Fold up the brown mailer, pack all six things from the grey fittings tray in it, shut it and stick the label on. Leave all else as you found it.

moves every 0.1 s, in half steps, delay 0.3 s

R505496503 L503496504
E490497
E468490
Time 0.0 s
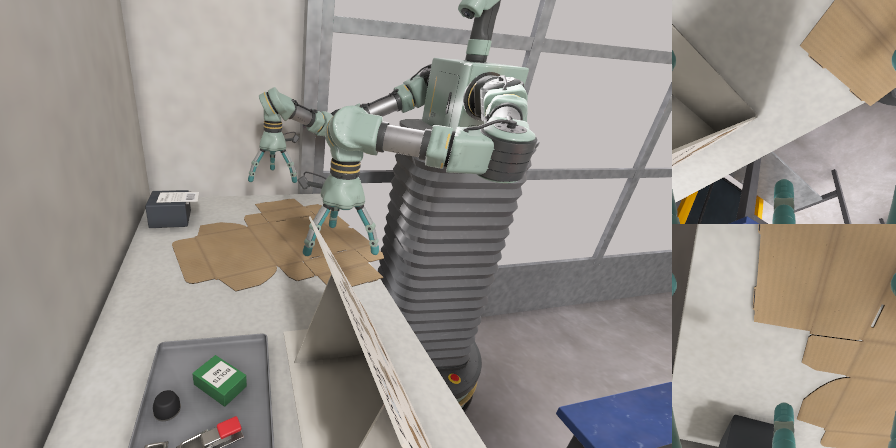C527 R454614554500600500517500401142t500418647i571541647m429541647e511574591 L510603429500600500483500599142t500582647i571459647m429459647e579544415

E444483
E434480
E446484
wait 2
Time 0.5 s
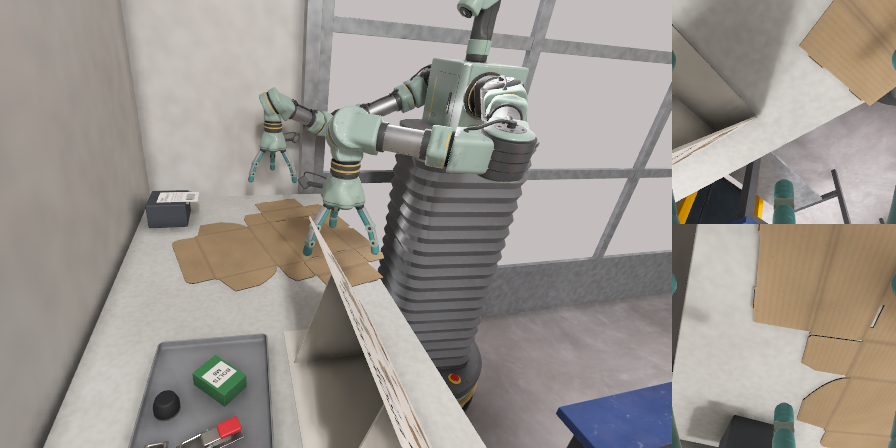C527 R454614554500600500517500401142t500418647i571541647m429541647e511574591 L510603429500600500483500599142t500582647i571459647m429459647e579544415

hold
hold
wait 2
E501500
E511499
E536496
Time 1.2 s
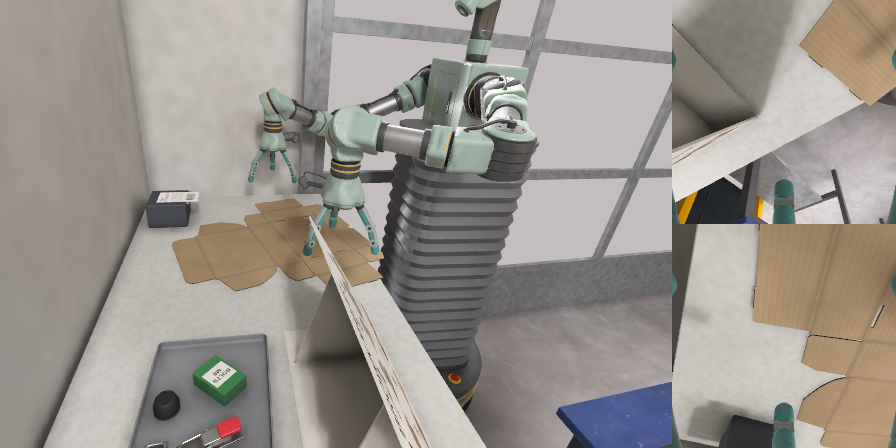C527 R454614554500600500517500401142t500418647i571541647m429541647e511574591 L510603429500600500483500599142t500582647i571459647m429459647e579544415

E569493
E603489
E627486
E638485
E634485
E616487
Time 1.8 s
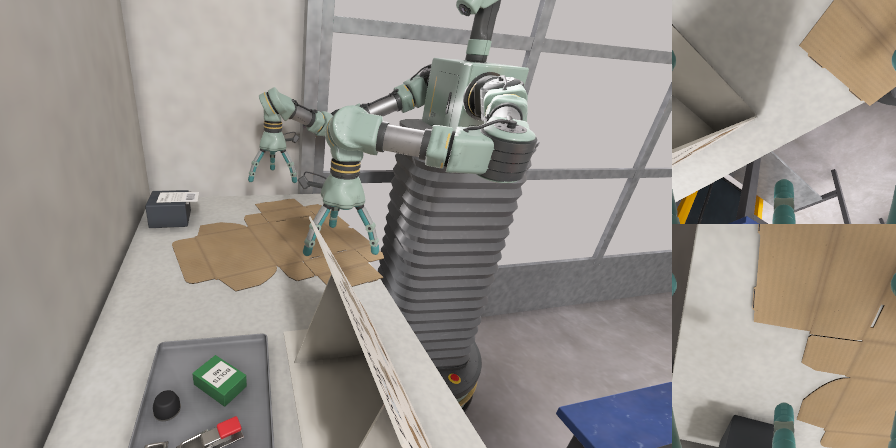C527 R454614554500600500517500401142t500418647i571541647m429541647e511574591 L510603429500600500483500599142t500582647i571459647m429459647e579544415

R504496505 E584491
hold
hold
hold
hold
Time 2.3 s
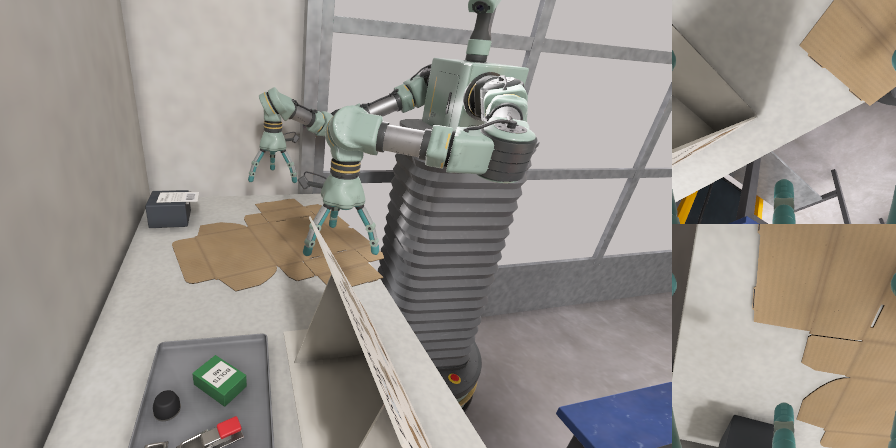C527 R454614554500600500517500401142t500418647i571541647m429541647e511574591 L510603429500600500483500599142t500582647i571459647m429459647e579544415

hold
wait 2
E496500
E480501
E452502
E419504
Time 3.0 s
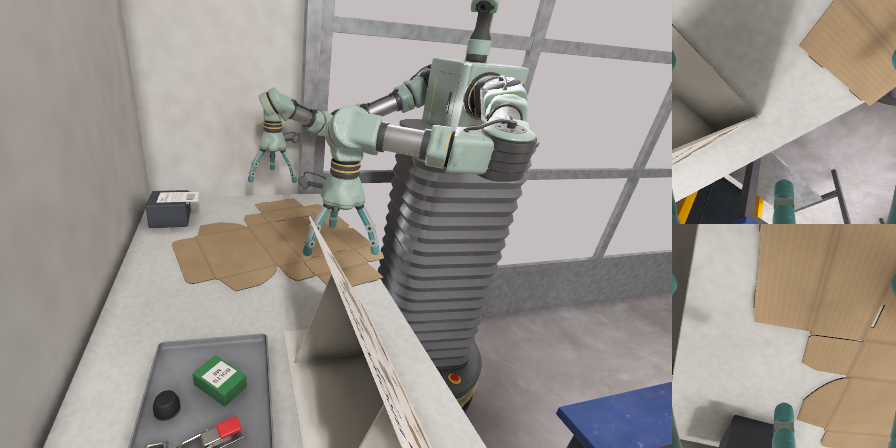C527 R454614555500600500517500401142t500418647i571541647m429541647e511574591 L510603429500600500483500599142t500582647i571459647m429459647e579544415

E388506
E363507
E348508
E343508
E349508
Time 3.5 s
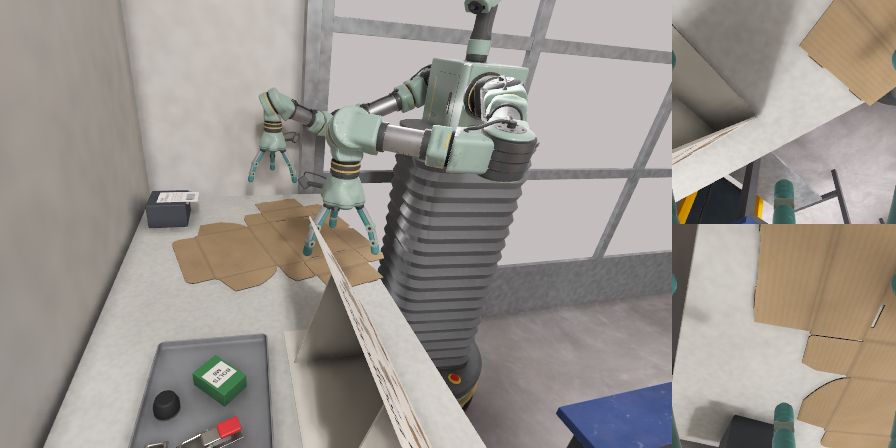C527 R454614554500600500517500401142t500418647i571541647m429541647e511574591 L510603429500600500483500599142t500582647i571459647m429459647e579544415

E365507
E390506
E423504
hold
hold
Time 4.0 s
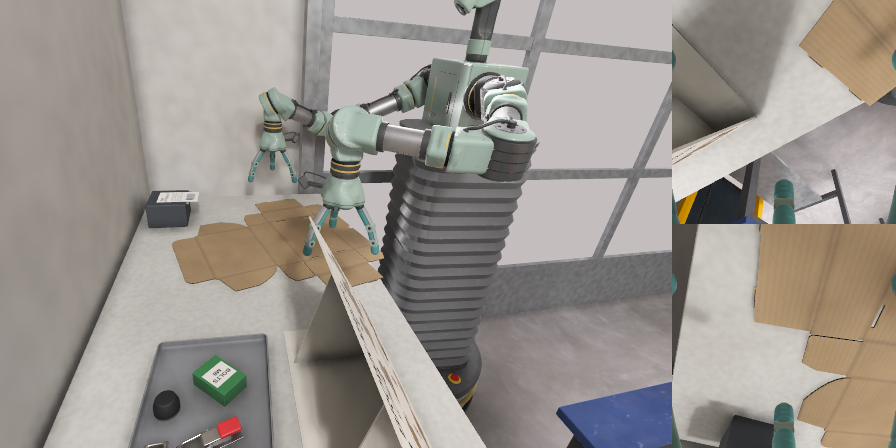C527 R454614555500600500517500401142t500418647i571541647m429541647e511574591 L510603429500600500483500599142t500582647i571459647m429459647e579544415

hold
hold
hold
hold
hold
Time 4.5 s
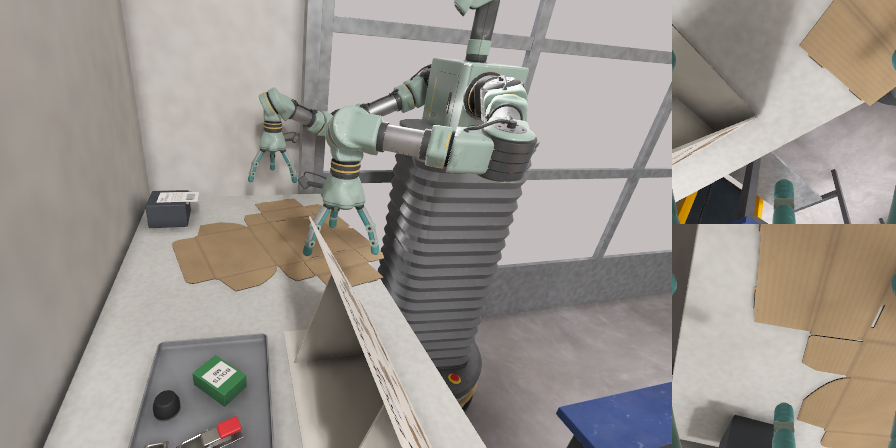C527 R454614554500600500517500401142t500418647i571541647m429541647e511574591 L510603429500600500483500599142t500582647i571459647m429459647e579544415

hold
L501498504
L501498506 B500501500
L500498508 B500503501
L500496512 B501504501
L500496512 B501504501
L499496516 B501505501
L498496521 B500506501
L497496525500502500500 B501507502
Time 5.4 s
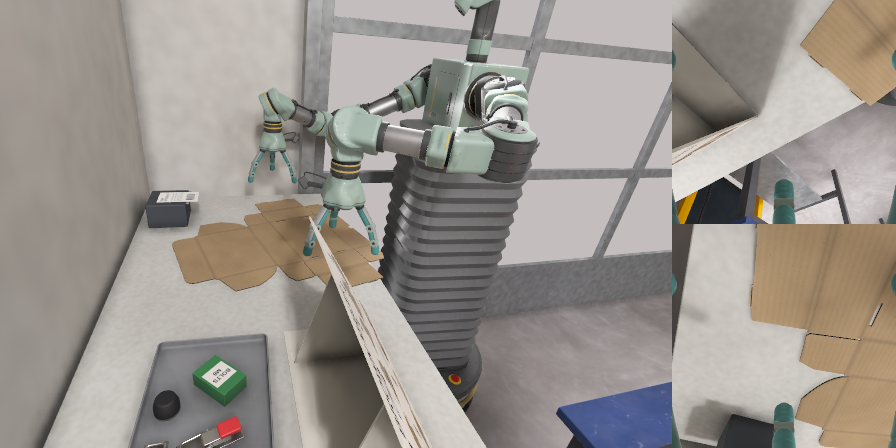C527 R454614553500600500517500402142t500418647i571541647m429541647e511574590 L510603429500600500483500598142t500582647i571459647m429459647e579545414

L497496525 B501508502
L497498527 B501509502
L495498527 B501509502
L496498531 B502510502
L495496536500502500500 B502511502
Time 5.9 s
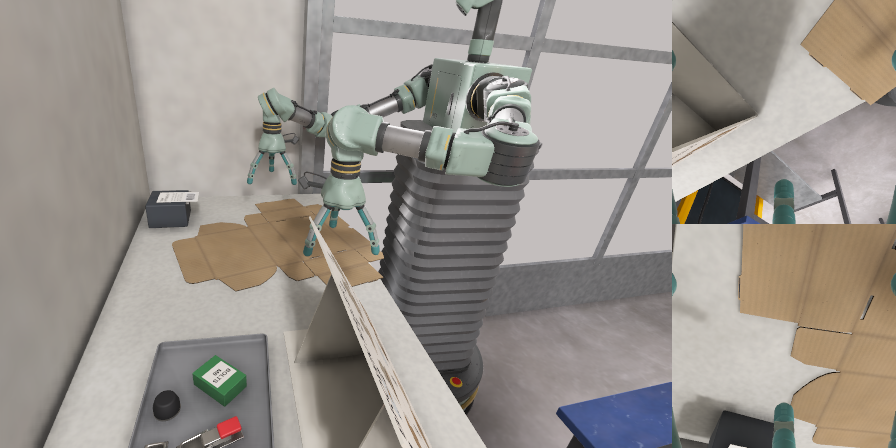C527 R454614549500600500518500402142t500418647i571541647m429541647e511574586 L510603429500600500483500599142t500582647i571459647m429459647e579545412

L493496538 B501511503
L495496538 B501512503
L495496542 B502513503
L495496542500502500500 B502513503
L491498542 B502514503
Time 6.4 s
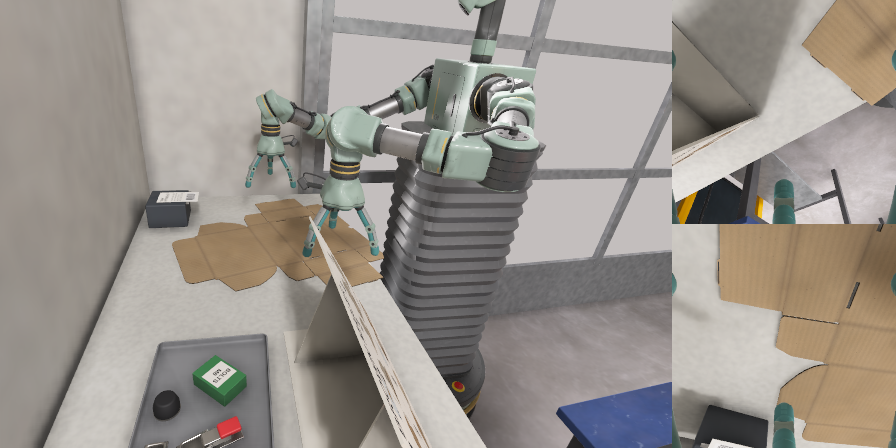C527 R454614542500600500519500402142t500418647i571541647m429541647e511574580 L510604428500600500483500598142t500582647i571459647m429459647e577546407

L492498546 B502515503
L492496548 B502515504
L492496548498502500500 B502515504
L493496552 B502516504
L491496554 B502516504
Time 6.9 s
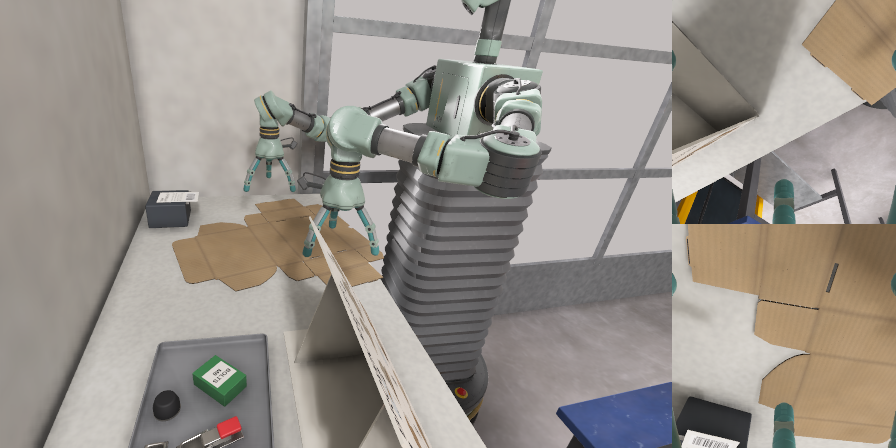C527 R455614533500600500520500402142t500418647i571541647m429541647e511574571 L510603428501600500483500598142t500582647i571459647m429459647e575546401

L490498552500502500500 B502517504
L490496554 B502517504
L490498554500504502500 B502517504
L490498556 B502517504
L490496556 B503518504
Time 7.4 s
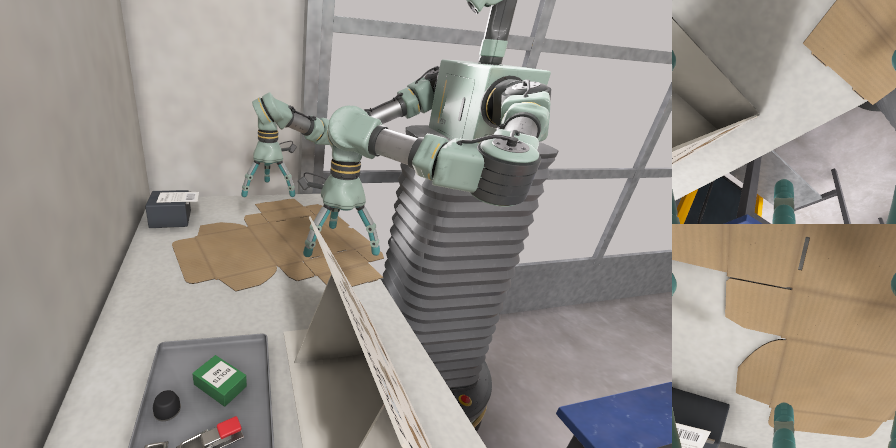C527 R455614522500600500521500402142t500418647i571541647m429541647e511574562 L510603428500600500482501598142t500582647i571459647m429459647e572547395

L490496556500502500500 B503518504
L490496556 B502518504
L490498556502502500500 B502518504
L492496558500502500500e461512528 B502518504
L491496556500502500500e462514529 B503518504
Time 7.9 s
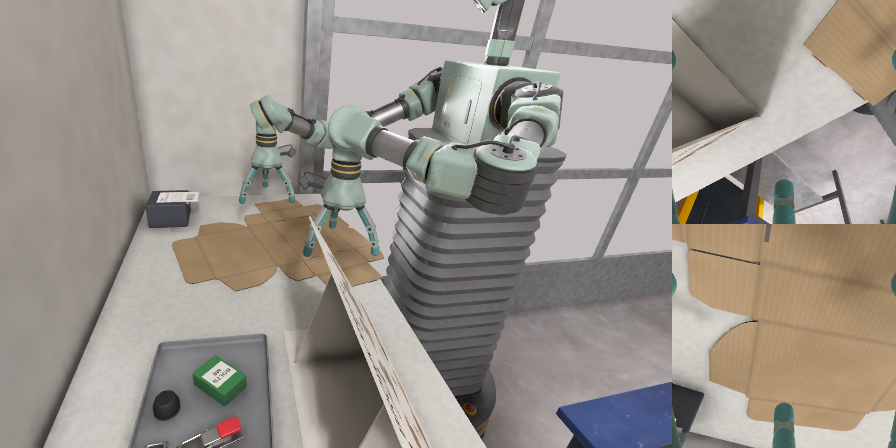C527 R456614510500600500523500403142t500418647i571541647m429541647e512574551 L510603428500600500483500598142t500582647i571459647m429459647e569548389

L492498558 B502518504
L489498556500502500500 B502517504
L491498556500502500500 B502517504
L491496556 B503517504
L491496556500502500500 B502517504
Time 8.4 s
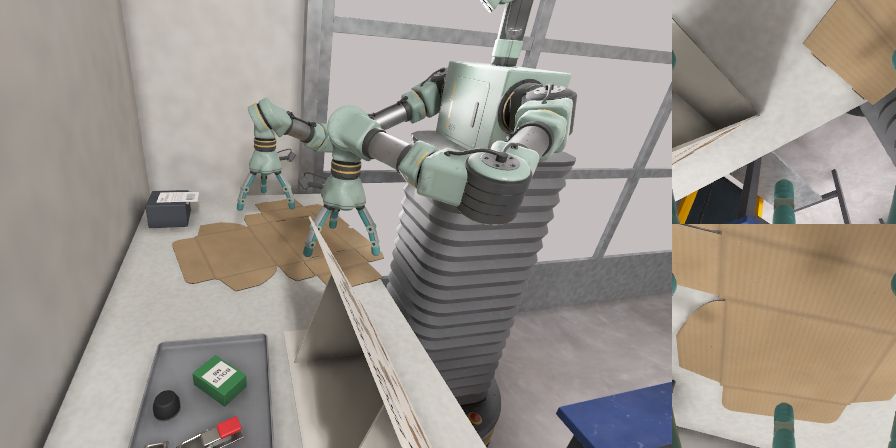C527 R457614498500600500524500403142t500418647i571541647m429541647e512574540 L510603428500600500482500598142t500582647i571459647m429459647e565550384

L490498554500502500500 B502516504
L492498553 B502516504
L492496551500502500500 B502516504
L491496549 B502516504
L493496547500502500500 B502515503
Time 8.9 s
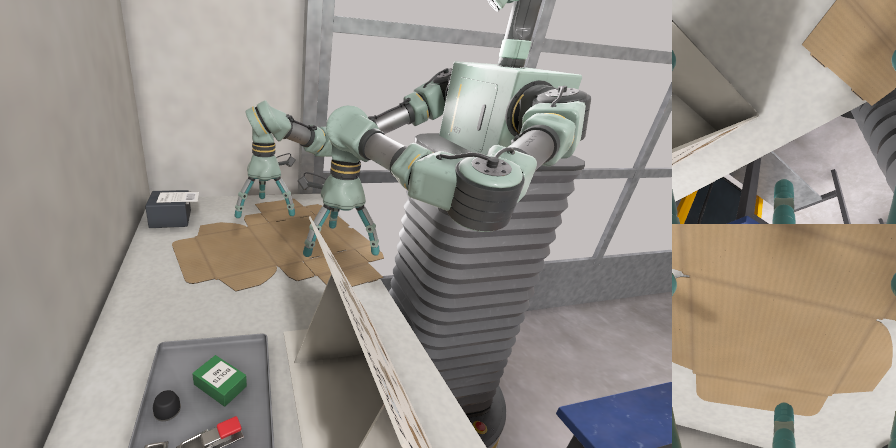C527 R459614487500600500526500403142t500418647i571541647m429541647e513574529 L510603428500600500482500598142t500582647i571459647m429459647e561551380

L493498545 B502514503
L493498545500502500500 B502513503
L492496543 B502513503
L492496543500502502500 B502513503
L494496539500502502500e477510528 B502512503
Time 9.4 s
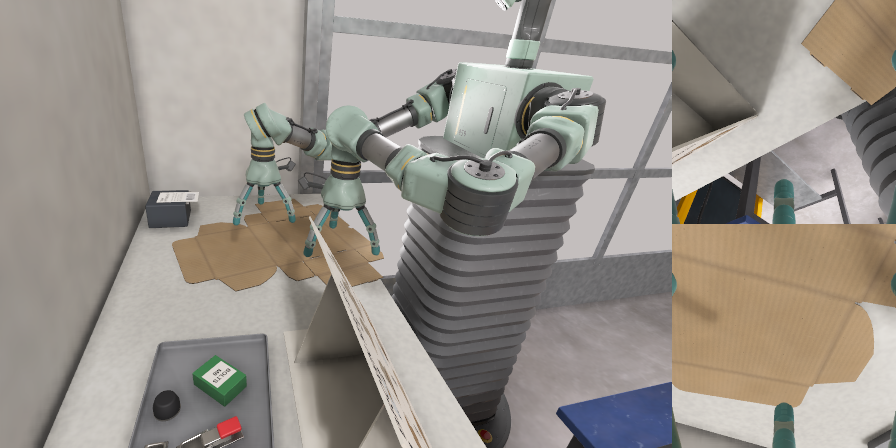C527 R460614477500600500527500404142t500418647i571541647m429541647e514574520 L510603428500600500482500598142t500582647i571459647m429459647e557552377

L495498537 B501511503
L495498535500502500500 B501510502
L497496532 B501510502
L497496530 B501509502
L496498526500502500500 B501508502
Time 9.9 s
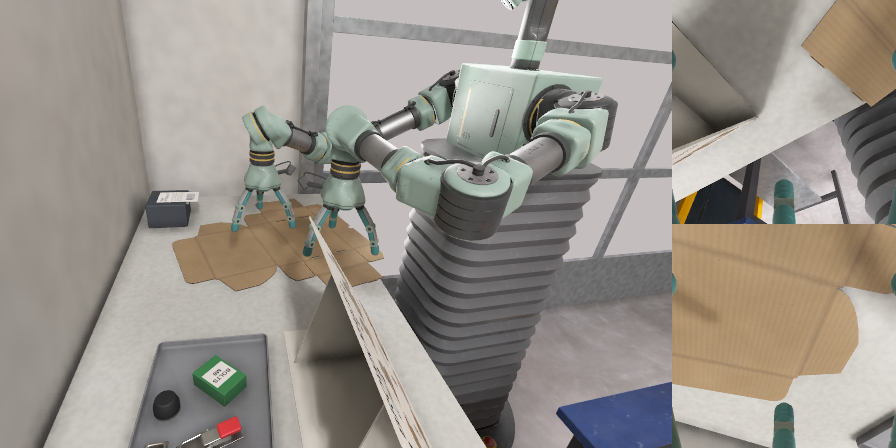C527 R461614469500600500528500404142t500418647i571541647m429541647e514574512 L510604429500600500482500598142t500582647i571459647m429459647e555553375

L496498524 B501507502
L496498522 B501507502
L498496520 B501506501
L499496518 B501505501
L499498514 B501503501
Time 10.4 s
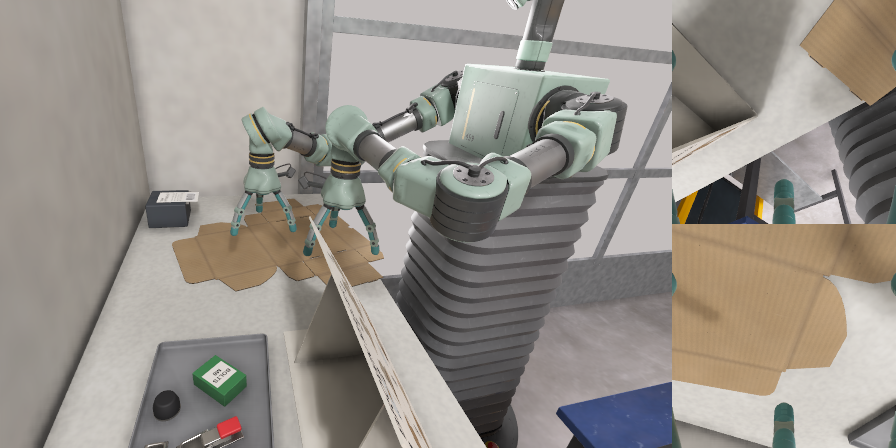C527 R462614464500600500529500404142t500418647i571541647m429541647e515574507 L510603429500600500483500599142t500582647i571459647m429459647e553553374

L501498512 B500503501
L501498510
hold
hold
hold
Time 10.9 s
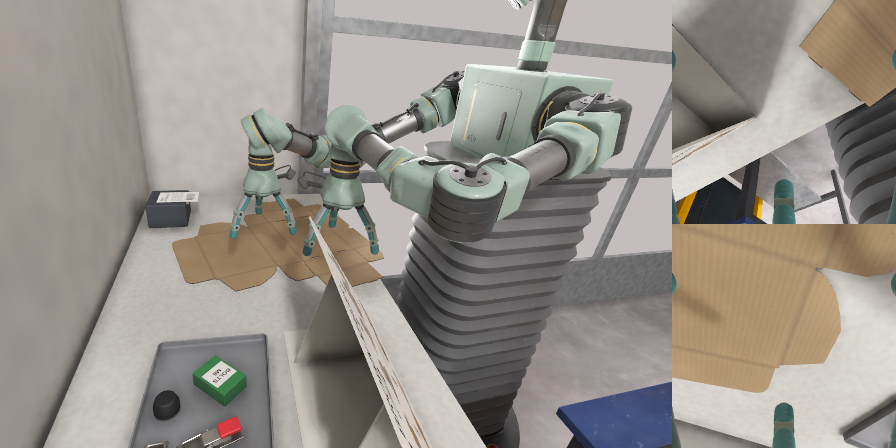C527 R462614461500600500529500404142t500418647i571541647m429541647e515574504 L510603429500600500482500598142t500582647i571459647m429459647e552553374

hold
hold
hold
hold
R506496502500502500500
R506498500498504500500
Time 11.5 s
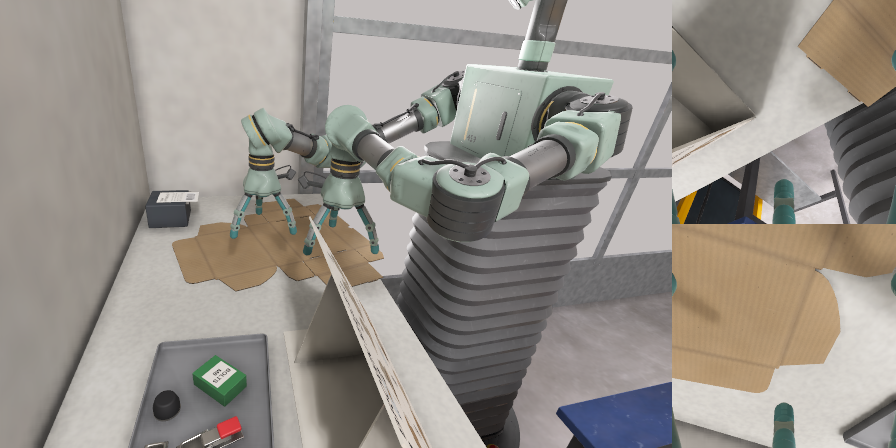C527 R462614461500600500529500404142t500418647i571541647m429541647e515574504 L510603430500600500483500598142t500582647i571459647m429459647e552553374

R506502498496508500500
R508504493494512500500
R507506491492516499500
R509508487490520499500
R509510483488524499500
R510512479488528499500e502506504
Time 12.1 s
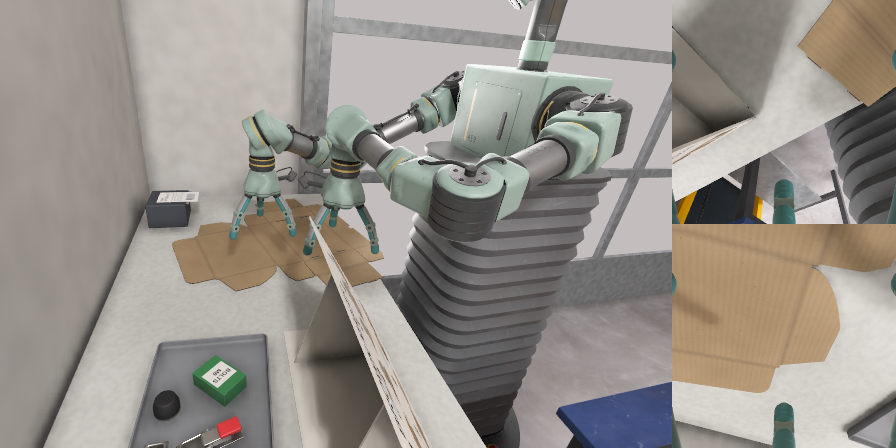C527 R463615460500600498524498403142t500418647i571541647m429541647e516575504 L510603430500600500483500598142t500582647i571459647m429459647e552553374

R510514477486532497500e500506506
R508514475484536497500e501506508
R506516473480540496500e504510506
R504516470478544496500e506512506
R503518466476548496500e508516505
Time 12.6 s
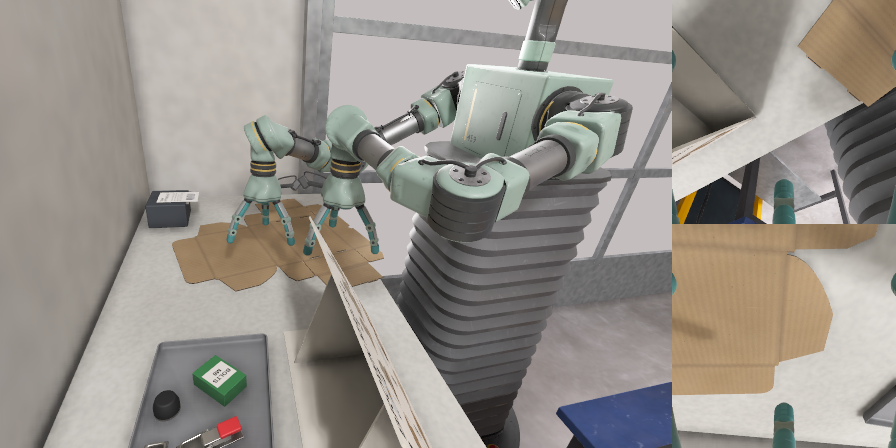C527 R464618456500599490506490401142t500418647i571541647m429541647e516577505 L510603430500600500483500598142t500582647i571459647m429459647e552553374

R501518464476552496500e509518507
R499518462473554494500e509518507
R497516460469556492500e509520509
R493516458467558492500e511522509
R491512459465560491500e513522509
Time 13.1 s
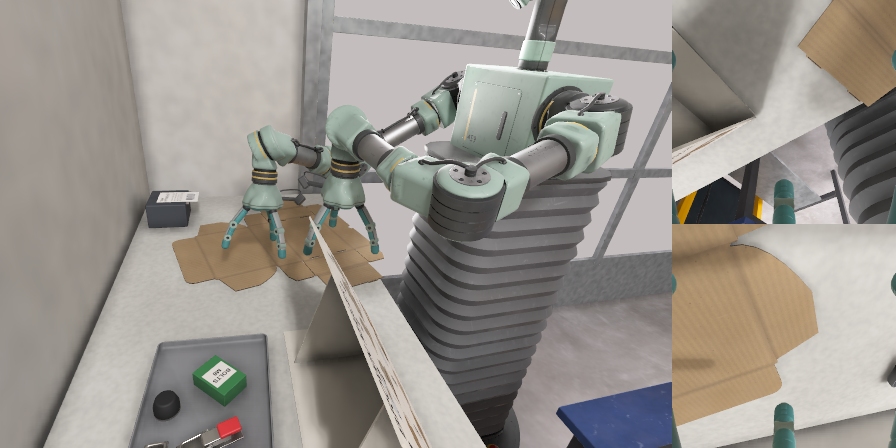C527 R463622448497597475473475407142t500418647i571541647m429541647e518581507 L510603430500600500483500598142t500582647i571459647m429459647e552553374

R487510459463562491500e515524511
R483506459459564489500e515524511
R481504459455566487500e517526513
R477502462453566486500e517526513
R475496466451566486500e519526513
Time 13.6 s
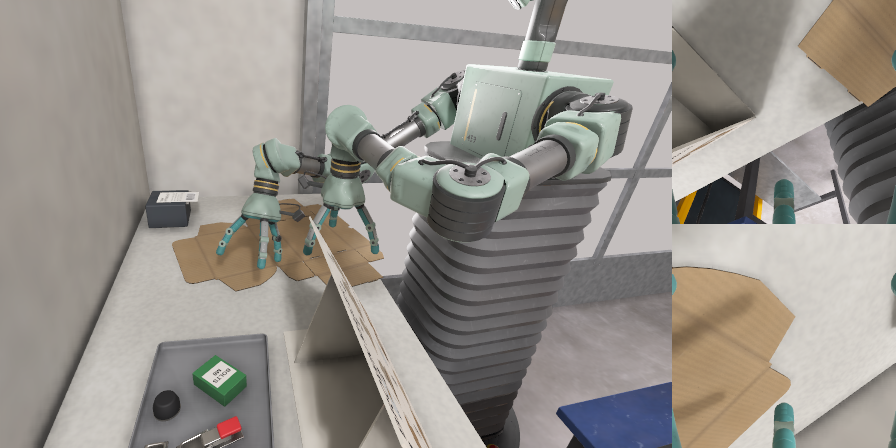C527 R461625439488589456437459434142t500418647i571541647m429541647e521586509 L510603430500600500483500598142t500582647i571459647m429459647e552553374

R473492468447564484500e519528515
R474486472443562484500e521530514
R472480476438562483500e521530516
R473476482436560481500e523530516
R471468488432558481500e523528516
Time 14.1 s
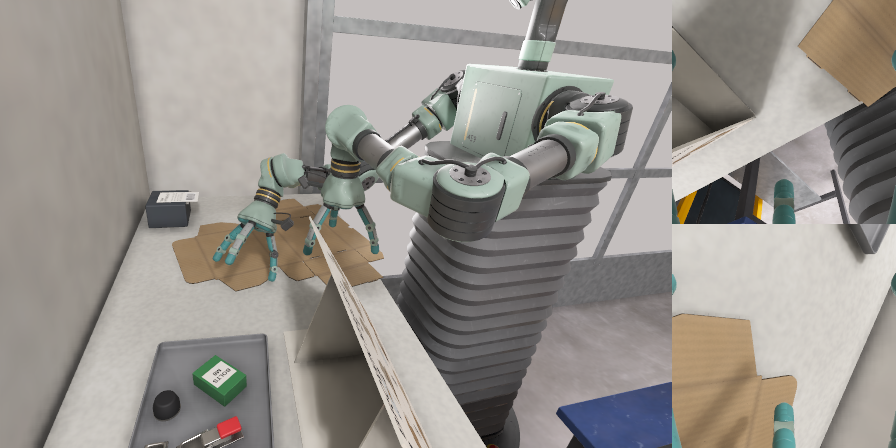C527 R455625430471573438413453485142t500418647i571541647m429541647e525592512 L510603430500600500483500598142t500582647i571459647m429459647e552553374

R475464494428554481500e525528516
R478458500424550482500e527528518
R483454507420546480500e527528518
R487450515418540482500e527528518
R490442521421534490500e525524518
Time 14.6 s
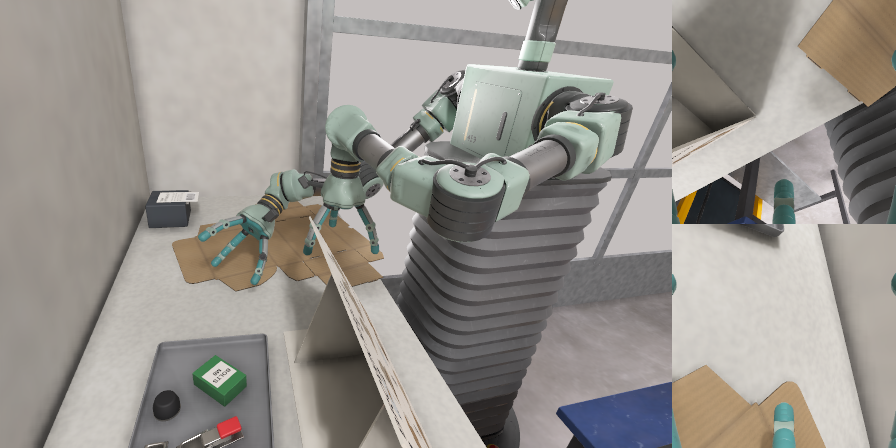C527 R448619427450546426413472541142t500418647i571541647m429541647e530598516 L510603430500600500483500598142t500582647i571459647m429459647e552553374

R492432523435526509500e517516517
R494418521457516537500e503506516
R501406516483508566500e489494517
R507402513511502589500e476484524
R513404513534500606500e466476531
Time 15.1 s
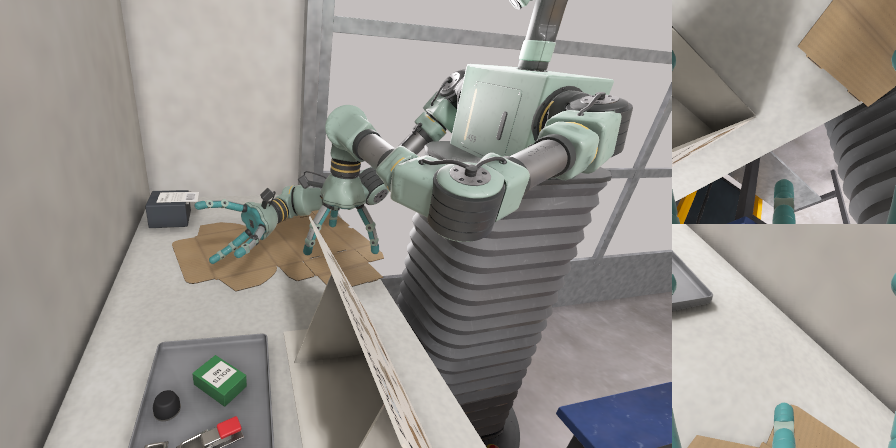C527 R444607430433509426426506567142t500418647i571541647m429541647e536604520 L510603430500600500483500598142t500582647i571459647m429459647e552553374

R519414513551498616500
R527428510562498622500
R535442509566498621500
R541456507566496621500e459460543
R549474506563492617500e463460541
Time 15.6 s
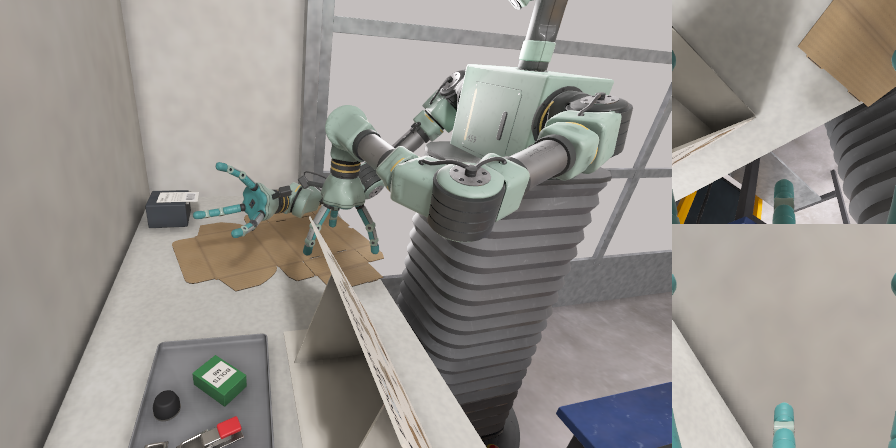C527 R445588433438477425441450563142t500418647i571541647m429541647e533602526 L510603430500600500483500598142t500582647i571459647m429459647e552553374

R553492506563488615500e465460541
R555508508563482612500e465458541
R553516514558478600500e467458539
R552514520550470578500e467456537
R550508528542462549500e469452537
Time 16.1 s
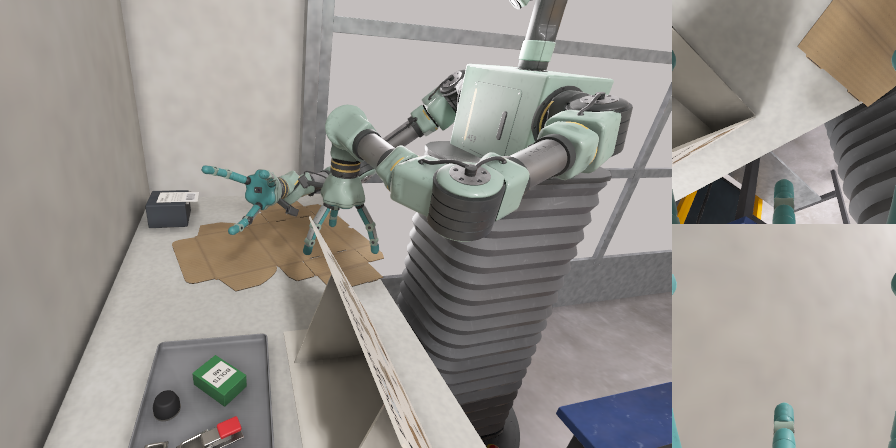C527 R455582433464474410506403525142t500418647i571541647m429541647e526595536 L510603430500600500483500598142t500582647i571459647m429459647e552553374

R547504537540458523500e468450533
R541508543542460505500e470450532
R534514552546466496500e472450530
R525522560552472492500e476452530
R515528569555480488500e478452528
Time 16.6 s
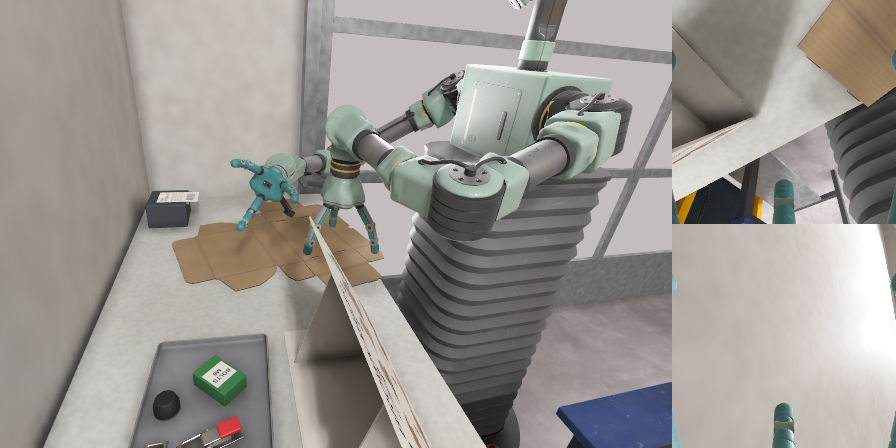C527 R465585438494496400545410501142t500418647i571541647m429541647e520587545 L510603430500600500483500598142t500582647i571459647m429459647e552553374

R506532576557488486500e480454528
R498532580559494485500e482454525
R493532587559502485500e484456525
R485530591559508485500e486458523
R481526594557514486500e488458523
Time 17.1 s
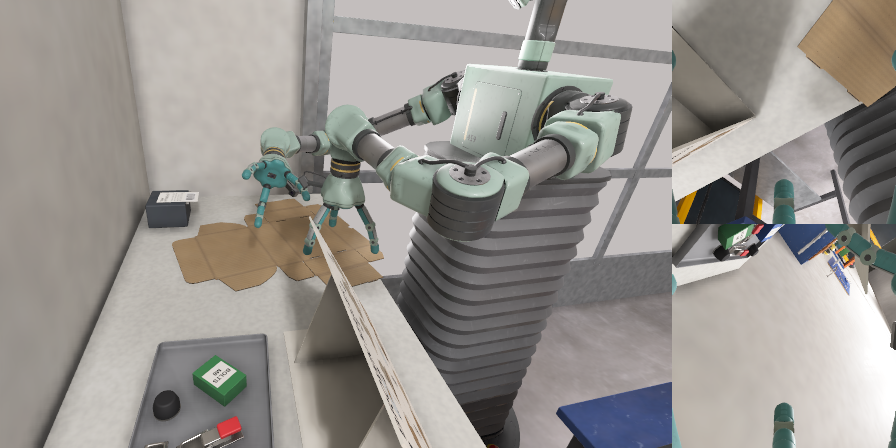C527 R469592451511531406539411475142t500418647i571541647m429541647e516577553 L510603430500600500483500598142t500582647i571459647m429459647e552553374

R477522596555518486500e490460523
R475516594553524488500e489462519
R473512594549526488500e491464519
R473506592545530490500e493468519
R473502590543530491500e493468515
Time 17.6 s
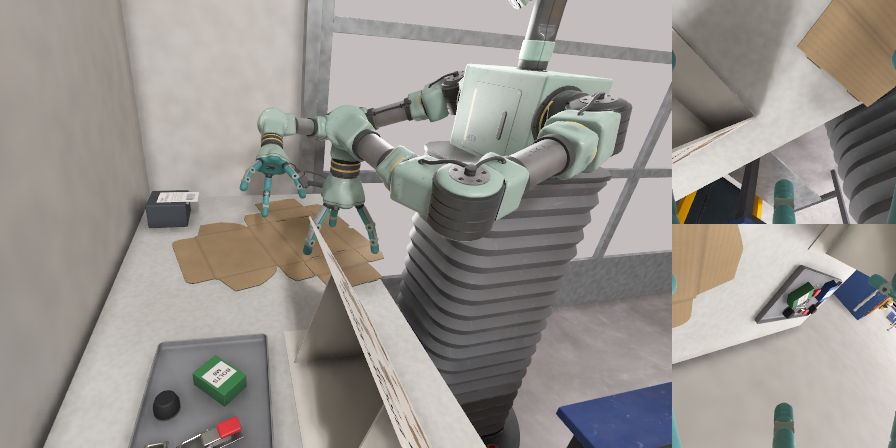C527 R466599470511564424526425440142t500418647i571541647m429541647e514569560 L510603430500600500483500598142t500582647i571459647m429459647e552553374

R475496586540532493500e495474512
R476494580536532493500e495474510
R480492574532532496500e497478510
R481490568528530496500e497478508
R485488561526528496500e496482504
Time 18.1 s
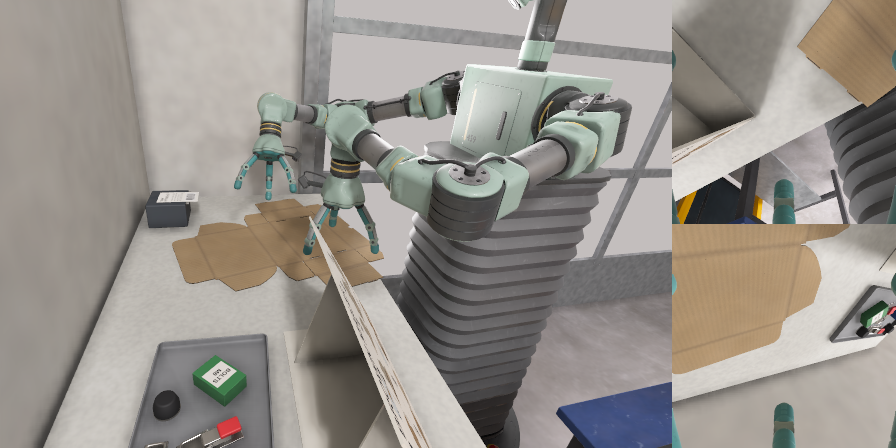C527 R460601490502584446506446416142t500418647i571541647m429541647e513563565 L510603430500600500483500598142t500582647i571459647m429459647e552553374

R486488553522526498500
R490488547518522499500
R491490541516520499500
R494490533512516499500
R496490524510512499500
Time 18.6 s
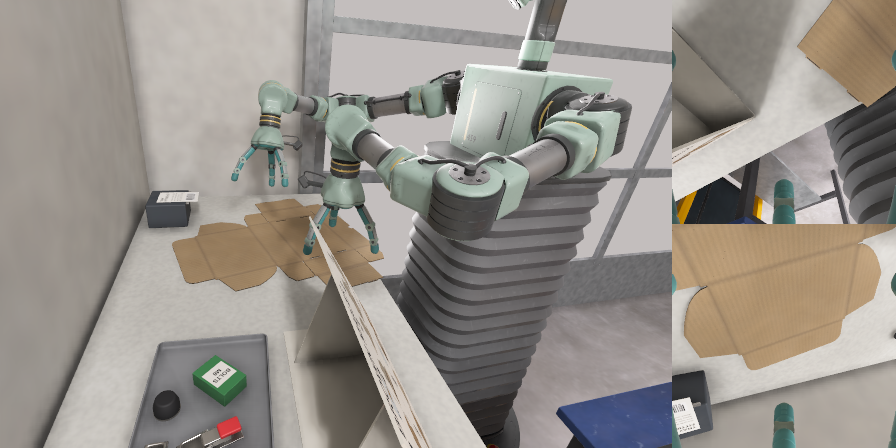C527 R456600504496592462486462409142t500418647i571541647m429541647e513559568 L510603430500600500483500598142t500582647i571459647m429459647e552553374

R497492516506508502500
hold
hold
hold
hold
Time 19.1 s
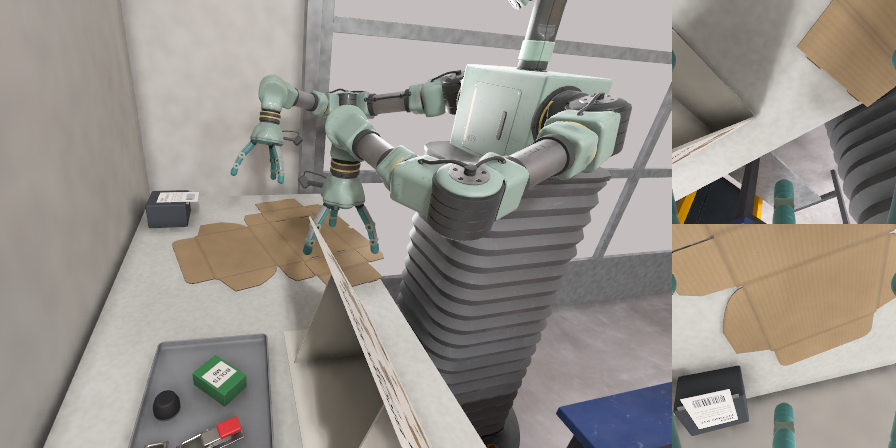C527 R454599510493595470477469408142t500418647i571541647m429541647e513556570 L510603430500600500483500598142t500582647i571459647m429459647e552553374

hold
hold
R506494498
R508494497
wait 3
R492496507t500502500i498499500m502499500 L479498494496522504500t500497500i498501500m502501500
R481498515498500500500t500511500i491495500m509495500 L457500487492542507500t500489500i490506500m510506500
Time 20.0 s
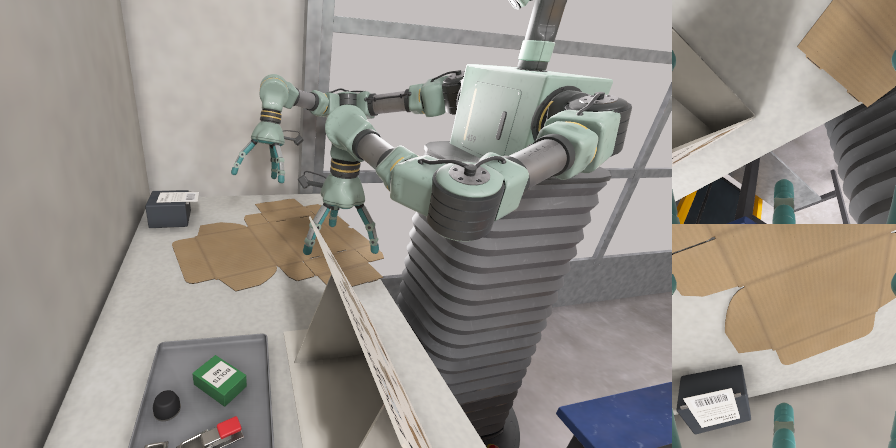C527 R454599510492595470477469408142t500418647i571541647m429541647e514556571 L510603430500600500483500598142t500582647i571459647m429459647e552553374

R470500524t500512500i490494500m510494500 L441502487491560511500t500488500i490506500m510506500
R466504527t500510500i491495500m509495500 L437506489491566511500t500490500i490506500m510506500
R466506529498500500500t500507499i491495499m509495499 L439510495491568513500t500493500i491505500m509505500
R466510527t500506500i491495500m509495500 L442514498489568513500t500494500i490505500m510505500
R468514527498502502500t500505500i491494500m509494500 L448520504489568513500t500495500i490505500m510505500e484500525
R468520527t500506500i490494500m510494500 L454524508489568513500t500494500i491506500m509506500e486510525
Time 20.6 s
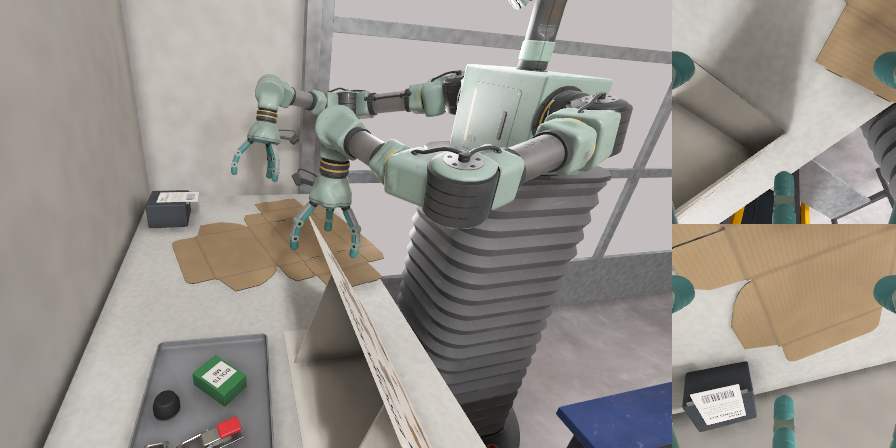C527 R450599513493595469477468408124t500430647i561535647m439535647e513555570 L501604428495600496510504599124t500570647i560465647m440465647e549549376

R470526526498500502500t500507500i490494500m510494500 L461526515489568513500t500493500i490506500m510506500
R472532524t500508500i490495500m510495500 L465528519489568513500t500492500i490506500m510506500
R476536524498500500500t500508500i490494500m510494500 L472530522489568513500t500492500i490506500m510506500
R480538522t500508500i496498500m504498500 L476532526489568513500t500492500i496502500m504502500
R483540519498502502500t500508500i496497500m504497500 L482534527489568511500t500492500i496503500m504503500
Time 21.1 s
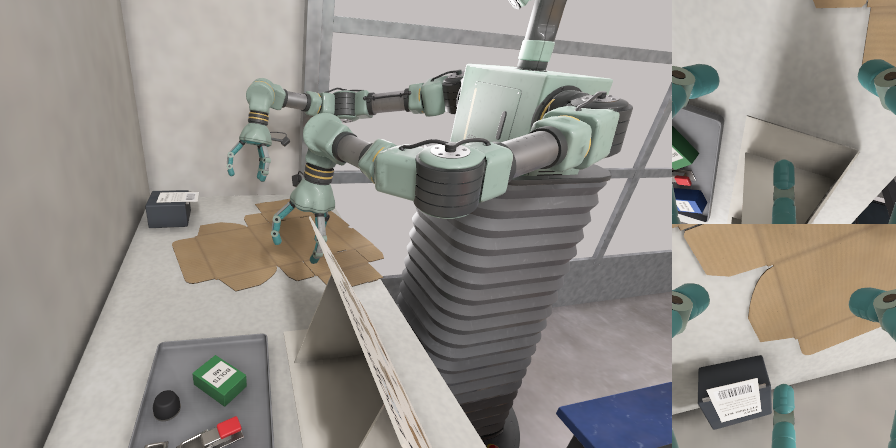C527 R443603519492594468477467409096t500440647i547527647m453527647e512555567 L490608430484599494554514583096t500560647i547473647m453473647e546548380

R487542517498502502500t500508500i497498500m503498500 L486532527491568511500t500492500i497502500m503502500
R491544515498500502500t500502499i495497499m505497499 L492532529491568511500t500498499i495503499m505503499
R493544513498500502500t500513498i481490495m519490495 L496532530491568513500t500487498i481510495m519511495e502524506
R497542510498500502500t500505500i499500500m501500500 L502532532489568513500t500497500i498501500m502501500e502526506
R499540510 L506532532489568513500t500486498i488507497m512507497
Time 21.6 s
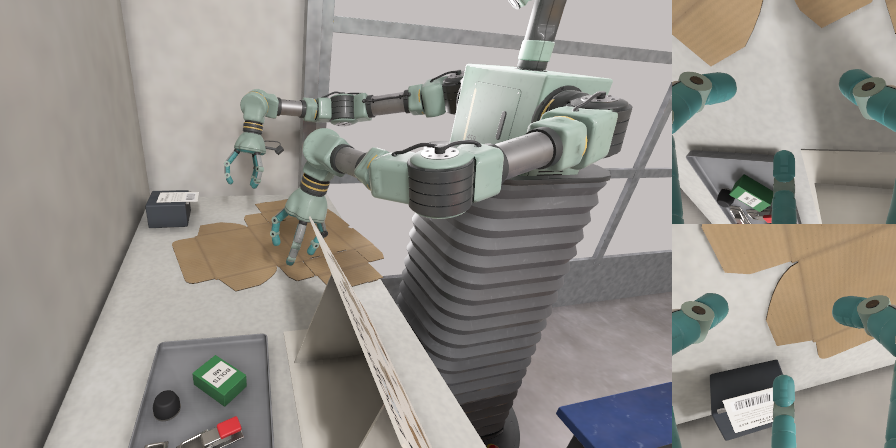C527 R438612524492594466477465409075t500452647i538522647m462522647e511557564 L484616435474597496585524547074t500548647i538479647m462479647e545550384

R501538510498500500500 L512530531489568513500t500501501i509495502m491494502
R503536510498500500500 L514526529491564511500
R505532508 L514524519493550509500e500498500
R507528508 L513522511496534506500e500498500
R506520506 L512518503e500498500
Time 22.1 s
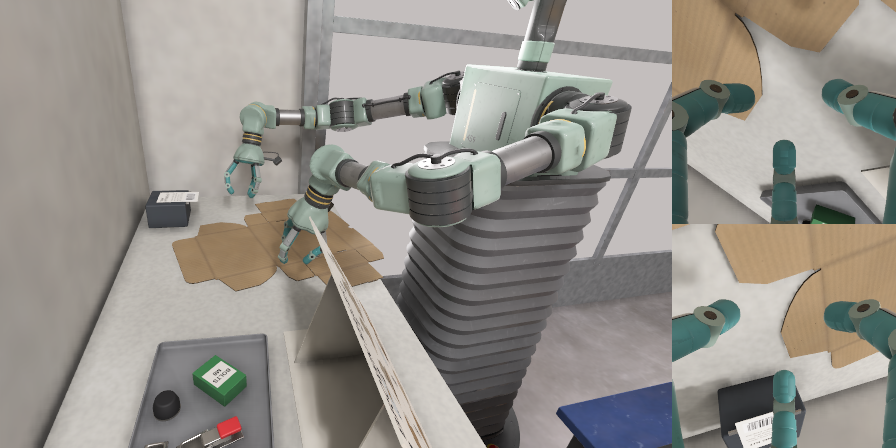C527 R436621526491593465477464410065t500459646i534520646m466520646e511561561 L484623442466594504594534501049t500536646i526485645m474485645e546554384

R506514506 L512514499m499500500
R506508504
hold
hold
hold
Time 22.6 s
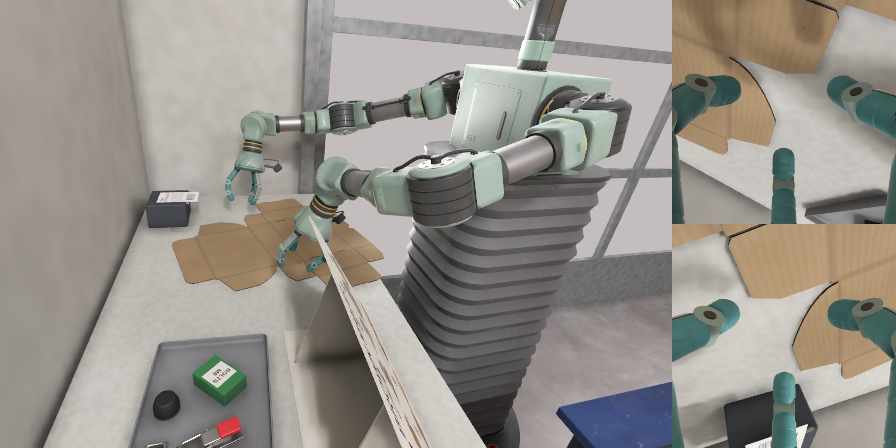C527 R436627528491593464477463410067t500458646i535521647m465521647e511563559 L486627445464593509590538477066t500541647i535480647m465479647e546554383

hold
hold
hold
R506494498 L506494498
hold
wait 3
